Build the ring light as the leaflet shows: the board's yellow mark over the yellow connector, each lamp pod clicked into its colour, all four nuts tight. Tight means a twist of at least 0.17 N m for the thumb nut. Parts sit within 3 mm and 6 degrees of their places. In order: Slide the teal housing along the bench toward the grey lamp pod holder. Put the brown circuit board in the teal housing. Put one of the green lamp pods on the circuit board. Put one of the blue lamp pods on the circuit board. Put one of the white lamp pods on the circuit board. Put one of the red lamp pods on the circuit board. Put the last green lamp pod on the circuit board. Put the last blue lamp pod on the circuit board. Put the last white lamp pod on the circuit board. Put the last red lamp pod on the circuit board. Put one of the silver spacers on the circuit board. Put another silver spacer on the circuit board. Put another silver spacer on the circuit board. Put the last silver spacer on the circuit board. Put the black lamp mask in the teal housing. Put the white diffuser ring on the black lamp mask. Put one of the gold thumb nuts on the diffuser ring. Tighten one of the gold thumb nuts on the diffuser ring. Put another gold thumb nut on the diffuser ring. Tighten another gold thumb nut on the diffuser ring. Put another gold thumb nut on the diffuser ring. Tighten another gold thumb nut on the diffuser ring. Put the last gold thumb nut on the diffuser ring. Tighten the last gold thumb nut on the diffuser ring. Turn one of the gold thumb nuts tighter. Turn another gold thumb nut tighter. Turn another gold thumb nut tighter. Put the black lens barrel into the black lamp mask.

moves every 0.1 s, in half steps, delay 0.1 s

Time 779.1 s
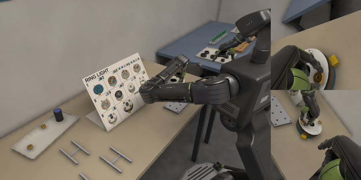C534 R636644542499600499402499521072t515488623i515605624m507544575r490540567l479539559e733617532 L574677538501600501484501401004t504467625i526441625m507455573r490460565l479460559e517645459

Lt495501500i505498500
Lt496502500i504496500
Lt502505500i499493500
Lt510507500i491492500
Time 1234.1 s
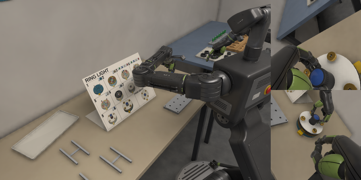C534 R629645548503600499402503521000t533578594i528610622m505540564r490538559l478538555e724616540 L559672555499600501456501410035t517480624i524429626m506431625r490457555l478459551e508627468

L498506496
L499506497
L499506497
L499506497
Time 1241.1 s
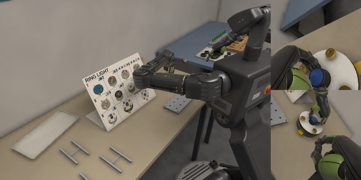C534 R629645548503600499402503521000t533578594i528610622m505540564r490538559l478538555e724616540 L559678555500600501471501404034t516479624i523430625m506430626r490457555l478459551e508629468

L499498497501468498500
L500498496500466500500
L502498497500466500500t501477494
L501498498500466500500e511498516
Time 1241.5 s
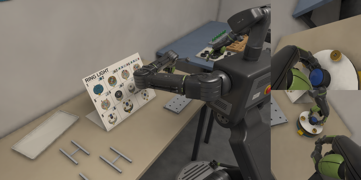C534 R629645548503600499402503521000t533578594i528610622m505540564r490538559l478538555e724616540 L559678555500600502496501400034t515479624i523430625m506430626r490457555l478459551e509630469

L499498497500466500500
L499498497500466500500
L499498497500466500500
L499498497500466500500
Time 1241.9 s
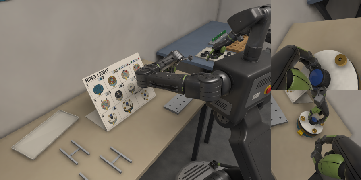C534 R629645548503600499402503521000t533578594i528610622m505540564r490538559l478538555e724616540 L559678555500600502522502402034t514479624i523430625m506430626r490457555l478459551e512630472

L499498497498466499500
L499498497498466499500
L499498497500466500500e518498524
L499498497500466500500
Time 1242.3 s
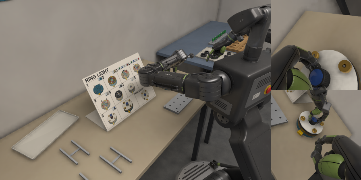C534 R629645548503600499402503521000t533578594i528610622m505540564r490538559l478538555e724616540 L559678555500600501547501412034t514479624i523430625m506430626r490457555l478459551e515632477

L501498498500466500500
L501498498500466500500
L499498497500466500500
L499498497500468500500
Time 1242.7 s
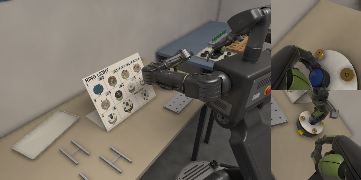C534 R629645548503600499402503521000t533578594i528610622m505540564r490538559l478538555e724617540 L559678556500600501568501427034t514479624i523430625m506430626r490457555l478459551e520632481

L499498497498468499500
L498498496498472499500
L500498496500478500500e516498513
L500498496500484500500
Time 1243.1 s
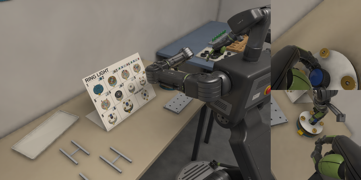C534 R629645548503600499402503521000t533578594i528610622m505540564r490538559l478538555e724617540 L558678556500600501583500444034t514479624i523430625m506430626r490457555l478459551e524633485

L500498496500490500500
hold
hold
L499498497
L497498501
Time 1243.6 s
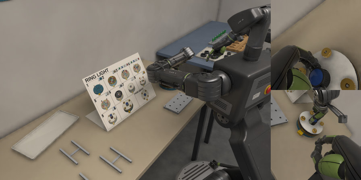C534 R629645548503600499402503521000t533578594i528610622m505540564r490538559l478538555e724616540 L559678556500600501586501449034t514479624i523430625m506430626r490457555l478459551e526633487

L493498503t503477494m500511496
L491498503
L490498505
L487498506
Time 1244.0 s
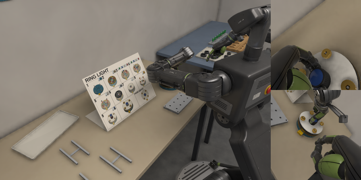C534 R629645547503600499402503521000t533578594i528610622m505540564r490538559l478538555e724616540 L558678556500600500586500449035t515480624i523431625m506431625r490457555l478459551e526633487

L486498507m500508497
L483498508
L482498510i499508498
L482498510
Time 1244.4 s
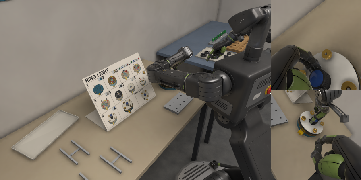C534 R629645547503600499402503521000t533578594i528610622m505540564r490538559l478538555e724616540 L557678557501600500586499449035t514482624i523432625m506433625r490457555l478459551e526633487

L482498510
L480498509
L480498509
L480498509
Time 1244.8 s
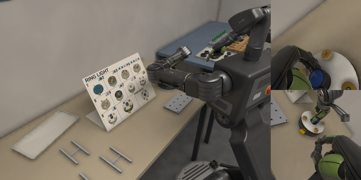C534 R629645547503600499402503521000t533578594i528610622m505540564r490538559l478538555e724616540 L555678559501600500586499449035t514482624i523432625m506433625r490457555l478459551e526633487

L480498509
L480498509
L480498509
L482498510
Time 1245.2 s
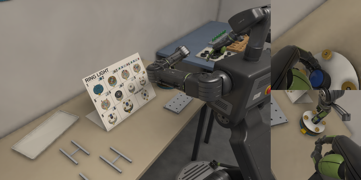C534 R629645547503600499402503521000t533578594i528610622m505540564r490538559l478538555e724616540 L553678560501600500586499449035t514482624i523432625m506433625r490457555l478459551e526632486

L483498508
hold
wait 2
L488500504
L481500507
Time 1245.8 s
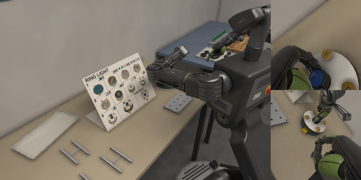C534 R629645547503600499402503521000t533578594i528610622m505540564r490538559l478538555e724616540 L552678561501600500586499448035t514482624i523432625m506433625r490457555l478459551e526632487

L480500509t505474494m500506498
L477500509
L480500509
L479500510
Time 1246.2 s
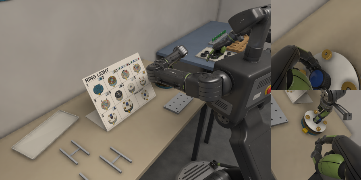C534 R629645547503600499402503521000t533578594i528610622m505540564r490538559l478538555e724616540 L550678562501600500586499448035t515482624i523433625m506433625r490457555l478459551e526632486

L480500509
L480500509
L480500509
L477500509
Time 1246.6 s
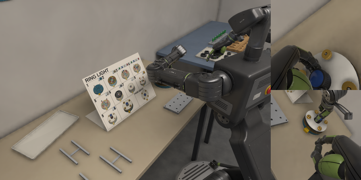C534 R629645547503600499402503521000t533578594i528610622m505540564r490538559l478538555e724616540 L549678564501600500586499448035t515482624i523433625m506433625r490457555l478459551e526632487

L477500509
L477500509
L478500508
L478500508e497492501
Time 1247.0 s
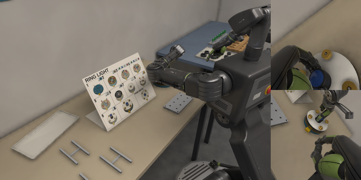C534 R629645547503600499402503521000t533578594i528610622m505540564r490538559l478538555e724616540 L546678565501600500586499448035t516482624i523433625m506433625r490457555l478459551e526632487

L478500508t502474494i499507498
L478500508
L477500509
L477500509
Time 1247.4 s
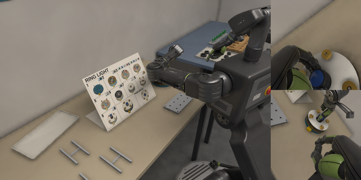C534 R629645547503600499402503521000t533578594i528610622m505540564r490538559l478538555e723617541 L545678567501600500586499448035t516482624i523433625m506433625r490457555l478459551e525631487

L480500509
L480500509
L480500509
L480500509
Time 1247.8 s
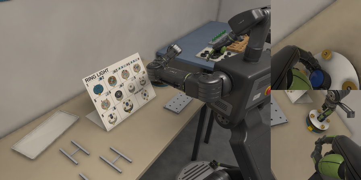C534 R629645547503600499402503521000t533578594i528610622m505540564r490538559l478538555e723617541 L542678568501600500586499449035t515483624i523433625m506433625r490457555l478459551e526630487

L480500509
L478500508
L478498508
L478498508
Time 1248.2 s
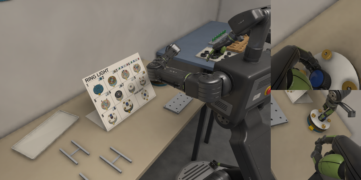C534 R629645547503600499402503521000t533578594i528610622m505540564r490538559l478538555e723617541 L540678570501600500586499449035t515483624i523433625m506433625r490457555l478459551e526630487

L478498508
L481498507
L481500507
L480500506
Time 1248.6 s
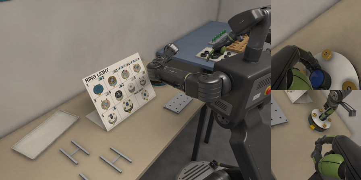C534 R629645547503600499402503521000t533578594i528610622m505540564r490538559l478538555e723617541 L538678571501600500586499449035t515482624i523433625m506433625r490457555l478459551e526630488

L478500508
L478500508
L478500508
L480500509
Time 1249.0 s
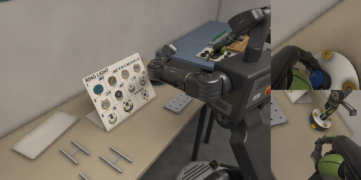C534 R629645547503600499402503521000t533578594i528610622m505540564r490538559l478538555e723617541 L536678573501600500586499449035t515482624i523433625m506433625r490457555l478459551e526630488

L481500507
L481500507
L478500508
L478500508t501474494m500505499
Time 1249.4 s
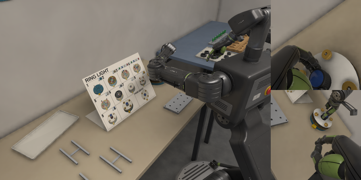C534 R629645547503600499402503521000t533578594i528610622m505540564r490538559l478538555e723617541 L534678574501600500586499449035t515482624i523433625m506433625r490457555l478459551e527630488

L478500508
L478500508
L478500508
L481500507
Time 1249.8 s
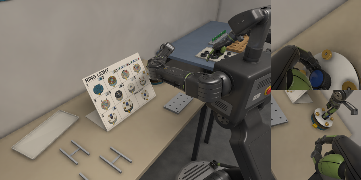C534 R629645547503600499402503521000t533578594i528610622m505540564r490538559l478538555e723617541 L532678576501600500586499449035t515482624i523433625m506433625r490457555l478459551e528630489

L481498507
L481498507
L481498507
L481498507
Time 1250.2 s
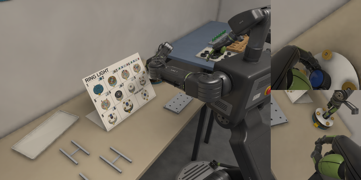C534 R629645547503600499402503521000t533578594i528610622m505540564r490538559l478538555e723617541 L530677577501600500586499449035t514482624i523433625m506433626r490457555l478459551e528629489

L481500507
L481500507
L478500508
L478500508
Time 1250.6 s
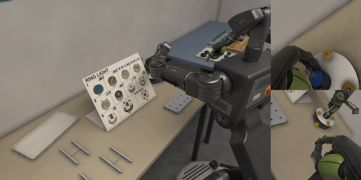C534 R629645547503600499402503521000t533578594i528610622m505540564r490538559l478538555e723617541 L528677579501600500586499449035t514482624i523433625m506433626r490457555l478459551e529629490

L478498508t504474494
L481498507
L481500507
L481498507
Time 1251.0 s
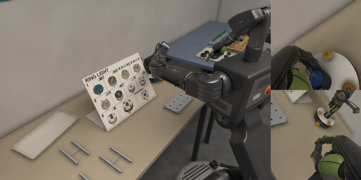C534 R629645547503600499402503521000t533578594i528610622m505540564r490538559l478538555e723617541 L526677580501600500586499449035t514482624i523433625m506433626r490457555l478459551e530629491

L480498509
L480498509
L480498509
L481498507
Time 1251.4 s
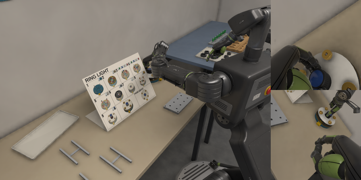C534 R629645547503600499402503521000t533578594i528610622m505540564r490538559l478538555e723617541 L523677582501600500586499449035t514482624i523433625m506433626r490457555l478459551e532628492

L481498507
L480498509
L480498509
L481498507
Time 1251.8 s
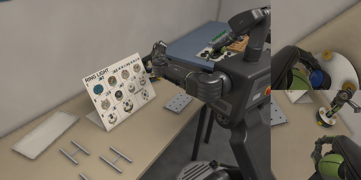C534 R629645547503600499402503521000t533578594i528610622m505540564r490538559l478538555e723617541 L522677584501600500586499449035t514482624i523433625m506433626r490457555l478459551e534628493

L481498507
L481498507
L481498507
L481498507
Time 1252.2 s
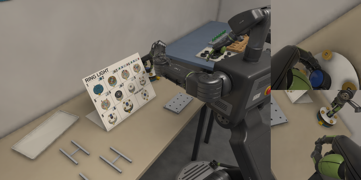C534 R629645547503600499402503521000t533578594i528610622m505540564r490538559l478538555e723617541 L520677585501600500586499449035t514482624i523433625m506433626r490457555l478459551e536628494

L481498507
L481498507
L481498504
L481500504
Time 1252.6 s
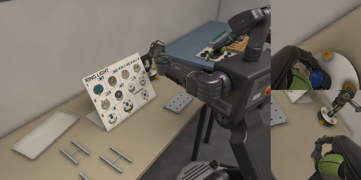C534 R629645547503600499402503521000t533578594i528610622m505540564r490538559l478538555e723617541 L518677587501600500586499449035t515482624i523433625m506433626r490457555l478459551e538627496

L481500504
hold
hold
hold
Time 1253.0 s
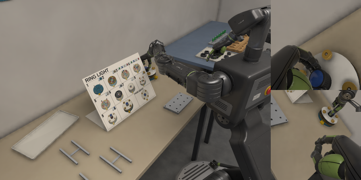C534 R629645547503600499402503521000t533578594i528610622m505540564r490538559l478538555e723617541 L516677588501600500586499449035t515482624i523433625m506433626r490457555l478459551e540627497

L492500497
L493500496
L497500493
L500500493
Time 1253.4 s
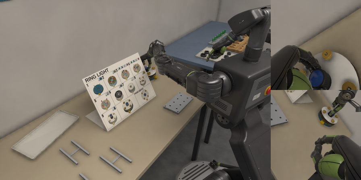C534 R629645547503600499402503521000t533578594i528610622m505540564r490538559l478538555e723617541 L516677588501600500586500449035t515482624i523432625m506433626r490457555l478459551e540627497

L503500492t503473493m500507497
L503500492
hold
L500500496t502476494i499511498m500510497
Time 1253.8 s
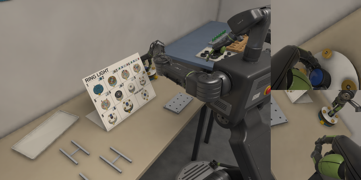C534 R629645548503600499402503521000t533578594i528610622m505540564r490538559l478538555e723617541 L517677587500600501586501449034t516479624i523430625m506430626r490457555l478459551e538627495

hold
hold
L499496497
hold
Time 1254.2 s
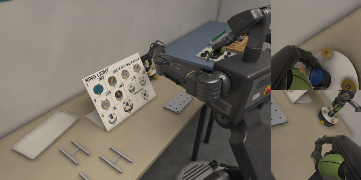C534 R629645548503600499402503521000t533578594i528610622m505540564r490538559l478538555e724617540 L517677587500600501586501449034t516479624i524429626m506430626r490457555l478459551e537627495

hold
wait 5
Lt501484496i499508498m500508497
Lt500495499i500502499m500502499
Lt500501500i500499500m500499500
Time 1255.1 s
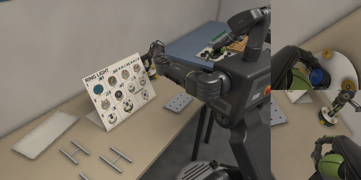C534 R629645548503600499402503521000t533578594i528610622m505540564r490538559l478538555e724617540 L517677587500600501586501449035t516479624i524429626m506430626r490457555l478459551e538627495

Lt500503500i500497500m500497500
Lt500505500i500494500m500494500
Lt500512500i500487500m500486499r500501502l501502503
Lt500512500i500490500m500489499r500502506l500502505
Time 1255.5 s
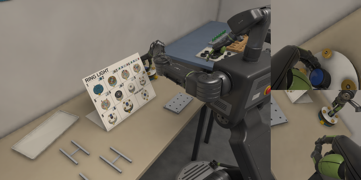C534 R629645548503600499402503521000t533578594i528610622m505540564r490538559l478538555e724617540 L517677587500600501586500449042t516483624i524426625m507426626r490457555l478459551e538627495

Lt499506500i500495500m500494499r500502504l500501504
Lt499500500r500501506l500501505
Lt500497500m500501500r500501505
Lt500498500r500501505l501500504
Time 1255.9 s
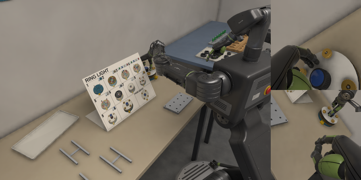C534 R629645548503600499402503521000t533578594i528610622m505540564r490538559l478538555e724617540 L517677587500600501586500449061t515492624i524416626m507416625r490459561l478461556e538627495

Lr500500502l501500502
Lr500500501
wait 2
L500492496
L500486496
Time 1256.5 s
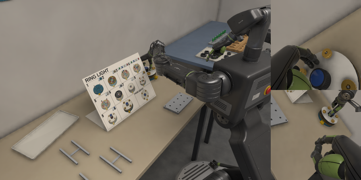C534 R629645548503600499402503521000t533578594i528610622m505540564r490538559l478538555e724617540 L517677587500600501586500449059t515490624i524416626m507417625r490460566l479461560e538627496

L500476496
L502470497
L502468497
L504468493
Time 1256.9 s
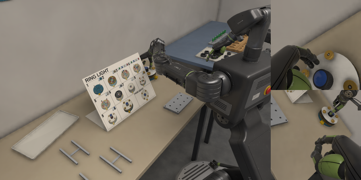C534 R629645548503600499402503521000t533578594i528610622m505540564r490538559l478538555e724617540 L517673587500600501586500449059t515490624i524416626m507417625r490460566l479461560e537625495

L510468488500502500500
L521468482500506500500
L537468472501508498500
L550468459501510498500
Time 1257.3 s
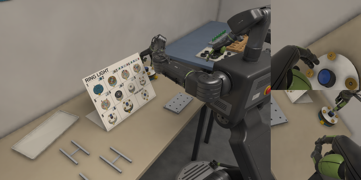C534 R629645548503600499402503521000t533578594i528610622m505540564r490538559l478538555e724617540 L520667585500600501585501447059t515490624i524416626m507417625r490460566l479461560e533623494

L555470455500510500500
L555472452498512499500e471492479
L551476447498516499500
L546480437498518499500
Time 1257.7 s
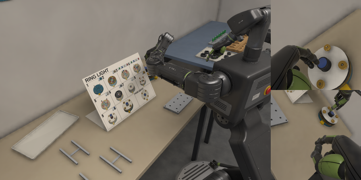C534 R629645547503600499402503521000t533578594i528610622m505540564r490538559l478538555e724617540 L532660576500600502581501441059t515490624i524416626m507417625r490460566l479461560e525623488

L539484428498522499500
L535488420498526499500
L533490416498526499500e458502451
L533492416498526499500
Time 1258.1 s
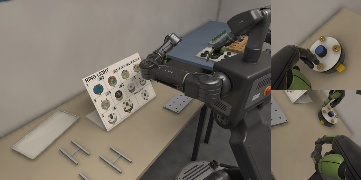C534 R629645548503600499402503521000t533578594i528610622m505540564r490538559l478538555e723617541 L541657561500600501570501428059t515490624i524416626m507417625r490460566l479461560e516624479

L529494419498526499500
L526494422498526499500
L523492431498522499500
L519492445498518499500e483494470
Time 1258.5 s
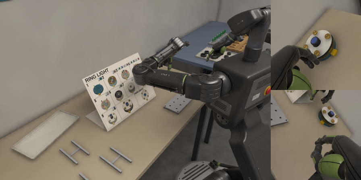C534 R629645547503600499402503521000t533578594i528610622m505540564r490538559l478538555e724617540 L547655543500600502554502416059t515490624i524416626m507417625r490460566l479461560e508624468

L514494464498512499500
L507496478498506499500
L502498489
hold
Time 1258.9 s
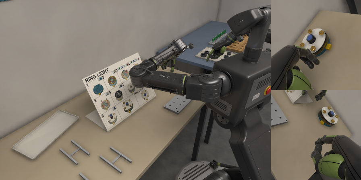C534 R629645547503600499402503521000t533578594i528610622m505540564r490538559l478538555e724617540 L550654535500600501546501411059t515490624i524416626m507417625r490460566l479461560e505624463

hold
L499498497500502500500
hold
hold
hold
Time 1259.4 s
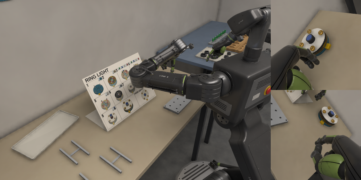C534 R629645548503600499402503521000t533578594i528610622m505540564r490538559l478538555e724617540 L551654535500600501545501411059t515490624i524416626m507417625r490460566l479461560e505624463

hold
hold
hold
hold
